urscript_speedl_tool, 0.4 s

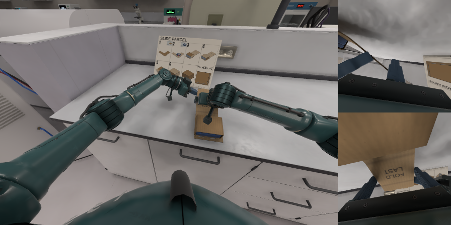R 188 335 438, 13 67 73, -98 0 17, 103. L 156 334 511, 88 47 5, -5 0 100, 0. Base. Camera 1303, 0 68 74, 100 0 0

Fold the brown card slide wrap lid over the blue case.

speedl(in_tool([0.001, -0.001, 0.001, 0.00, 0.00, 0.00]), a=5) # right
rq_move(23) # right
speedl(in_tool([-0.014, -0.007, 0.016, 0.00, 0.00, 0.00]), a=5) # left
rq_move(254) # left
set_base([0.000, 0.000, 0.000])
